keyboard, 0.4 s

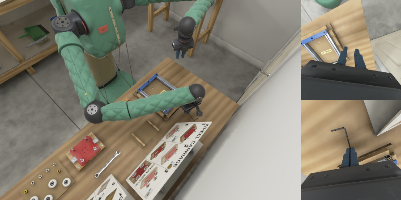R 236 930 454, 0 100 0, -86 0 -51, 2. L 190 773 743, 0 100 0, 98 0 21, 22. Base. Camera 974, 1 87 49, 100 -2 0

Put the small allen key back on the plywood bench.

R> f15 s1 x2
